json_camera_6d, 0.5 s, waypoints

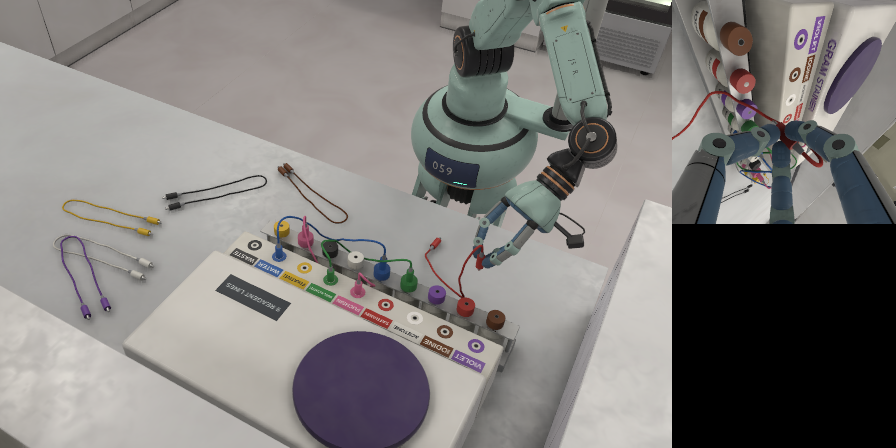R 258 54 1112, -64 74 20, -60 -33 -73, 9, tips 0 -13 146, 12 3 149, -11 3 149. Base. Camera 1027, 1 -71 -70
{"arm": {"position": [0.258, 0.054, 1.112], "rotation": [0.469, 0.588, -0.659, -0.604, -0.330, -0.725], "gripper": 0.009, "thumb": [0.000, -0.013, 0.146], "index": [0.012, 0.003, 0.149], "middle": [-0.011, 0.003, 0.149]}, "base": [0.000, 0.000, 0.000]}

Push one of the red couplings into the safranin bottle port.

{"arm": {"position": [0.248, 0.106, 1.150], "rotation": [0.443, 0.623, -0.645, -0.605, -0.323, -0.728], "gripper": 0.000, "thumb": [0.000, -0.013, 0.146], "index": [-0.001, 0.001, 0.143], "middle": [0.001, 0.002, 0.143]}, "base": [0.000, 0.000, 0.000]}
